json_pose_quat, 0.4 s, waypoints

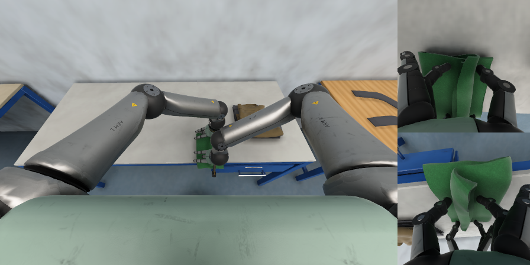R 407 -80 841, 35 1 -94, 1 100 2, 48, tips 0 -33 145, 23 101 131, 0 33 146, -23 98 133. L 550 -80 841, 24 2 -97, -1 -100 -2, 48, tips 0 33 145, 23 -94 137, 0 -33 147, -23 -100 131. Base. Head 0 58. Camera 125 -1 1563, 53 0 -85, 0 -100 0
{"right": {"position": [0.407, -0.080, 0.841], "rotation": [0.177, 0.006, 0.984, 0.008], "gripper": 0.048, "thumb": [0.000, -0.033, 0.145], "index": [0.023, 0.101, 0.131], "middle": [0.000, 0.033, 0.146], "ring": [-0.023, 0.098, 0.133]}, "left": {"position": [0.550, -0.080, 0.841], "rotation": [0.011, -0.993, 0.006, -0.120], "gripper": 0.048, "thumb": [0.000, 0.033, 0.145], "index": [0.023, -0.094, 0.137], "middle": [0.000, -0.033, 0.147], "ring": [-0.023, -0.100, 0.131]}, "base": [0.000, 0.000, 0.000], "head": [0.001, 1.012]}

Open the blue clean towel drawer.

{"right": {"position": [0.407, -0.087, 0.841], "gripper": 0.050, "thumb": [0.000, -0.034, 0.145], "index": [0.023, 0.102, 0.130], "ring": [-0.023, 0.104, 0.129]}, "left": {"position": [0.549, -0.088, 0.841], "rotation": [0.012, -0.992, 0.002, -0.123], "gripper": 0.049, "thumb": [0.000, 0.035, 0.145], "index": [0.023, -0.103, 0.130], "middle": [0.000, -0.032, 0.146], "ring": [-0.023, -0.103, 0.129]}}
